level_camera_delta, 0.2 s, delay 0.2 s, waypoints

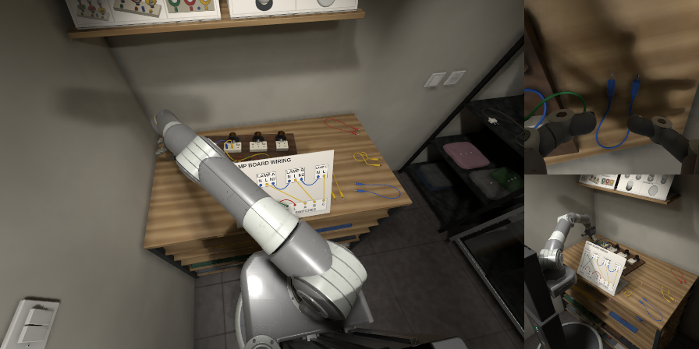R -405 809 708, -11 95 30, -99 -14 5, 34, tips 0 -30 158, 30 122 160, 0 28 160, -30 125 156. Base. Head -9 55. Camera 876, 0 82 57, 100 0 0

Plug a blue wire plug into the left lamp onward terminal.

R492564505500501500486t500505500i500503497m500492500r500500500 B500500500 E502500
